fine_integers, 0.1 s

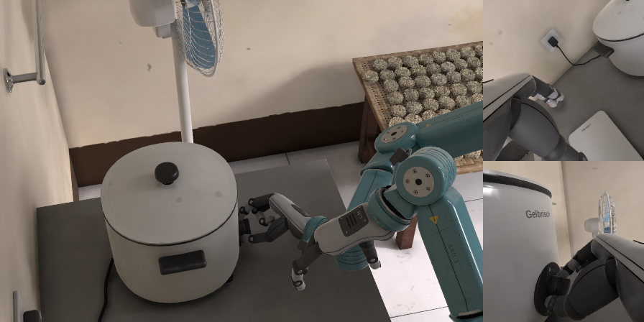R 649 -259 56, 82 -20 -54, -1 -94 34, 16, tips 15 25 124, 15 68 125, 6 45 63. L 566 32 275, 0 0 -100, -100 0 0, 96, tips 15 12 123, 21 -106 124, 4 -106 125. Camera 836 710 1248, -13 -69 -72, -98 21 -2
64870,-25867,5636,25022,2223,13051,1632,1484,2525,12435,1522,6830,12513,641,4485,6300,56644,3159,27546,22206,-22221,-5,9600,1514,1195,12311,2121,-10563,12425,412,-10617,12530

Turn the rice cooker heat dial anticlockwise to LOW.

64510,-25856,5635,25033,2220,13045,1747,1462,2470,12427,1492,6896,12503,643,4487,6291,56644,3165,27550,22212,-22221,-6,9600,1514,1195,12311,2121,-10563,12425,412,-10616,12531
